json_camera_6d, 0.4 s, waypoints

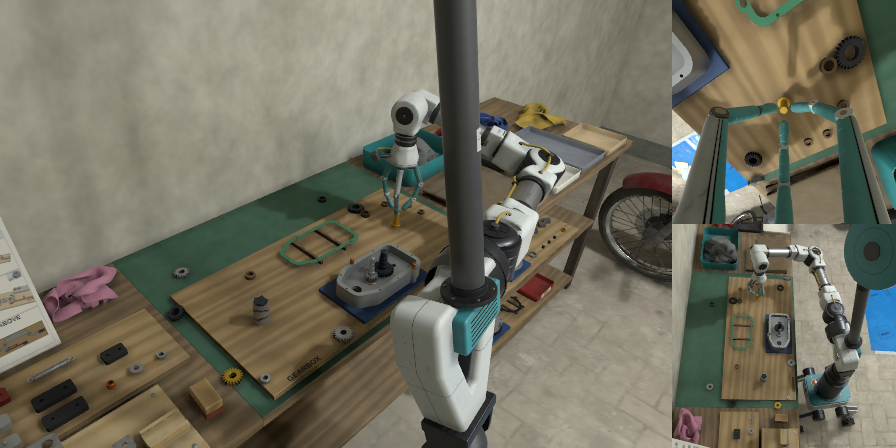R 177 -48 1484, -3 83 56, 27 -53 80, 25, tips 0 -19 199, 16 9 199, -16 10 199. Base. Camera 872, 3 -83 -56
{"arm": {"position": [0.177, -0.048, 1.484], "rotation": [-0.962, -0.178, 0.206, 0.271, -0.533, 0.801], "gripper": 0.025, "thumb": [0.000, -0.019, 0.199], "index": [0.016, 0.009, 0.199], "middle": [-0.016, 0.010, 0.199]}, "base": [0.000, 0.000, 0.000]}

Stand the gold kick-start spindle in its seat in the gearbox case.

{"arm": {"position": [0.178, -0.031, 1.497], "rotation": [-0.962, -0.178, 0.206, 0.270, -0.533, 0.801], "gripper": 0.025, "thumb": [0.000, -0.019, 0.199], "index": [0.016, 0.009, 0.199], "middle": [-0.016, 0.010, 0.199]}, "base": [0.000, 0.000, 0.000]}
